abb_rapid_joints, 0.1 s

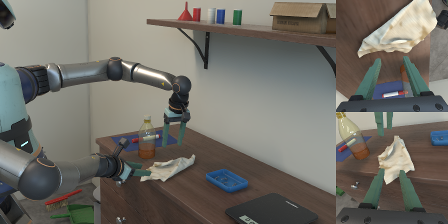R joints 71 7 -104 92 0 -25 -87, 438 212 41, 40 83 -38, 82 -51 -26, 34. L joints 97 45 -102 70 -88 96 -30, 507 361 89, -14 17 -98, -82 -58 2, 50. Torso joints 306. Camera 727 -935 581, -17 95 -28, 98 19 3
T_ROB_R: MoveAbsJ [70.6,7.5,-104.2,91.7,0.4,-24.6,-86.6], vmax, fine, tool0;
T_ROB_R: g_MoveTo 33.6;
T_ROB_L: MoveAbsJ [96.9,44.5,-102.1,70.3,-88.4,96.1,-30.1], vmax, fine, tool0;
T_ROB_L: g_MoveTo 50.0;
Set_torso [305.5];

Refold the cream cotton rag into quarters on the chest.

T_ROB_R: MoveAbsJ [65.1,10.0,-100.0,91.9,-1.4,-21.3,-83.4], vmax, fine, tool0;
T_ROB_L: MoveAbsJ [96.9,45.5,-102.2,72.6,-88.8,95.7,-30.8], vmax, fine, tool0;
